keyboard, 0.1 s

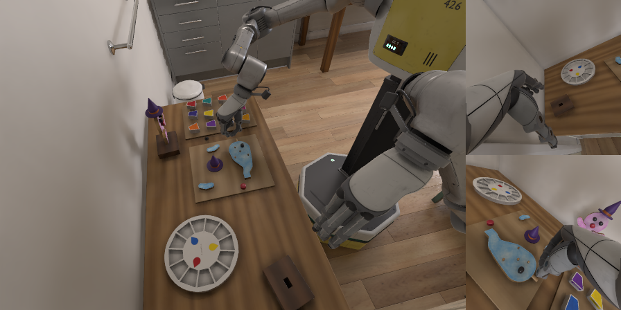R -41 621 607, 5 99 -10, -88 0 -47, 0, tips 19 46 122, 20 56 123, 7 49 68, -11 47 60. L 181 412 192, 0 100 0, 85 0 52, 104, tips 9 10 133, 25 -112 135, 6 -113 135, -11 -113 131. Camera 689, -5 77 63, 100 7 0

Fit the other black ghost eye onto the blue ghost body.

R> a6 r2 w2 k1 e2
